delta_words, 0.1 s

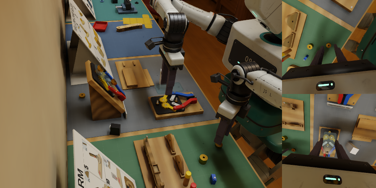R 124 587 763, 0 100 1, -23 -1 97, 51. L 306 645 574, -1 100 0, 66 1 75, 44. Base. Camera 700, 3 64 77, 100 -5 0

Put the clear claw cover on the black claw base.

R right 1 down 36 tipaway 0 close 10 L right 0 B500500500
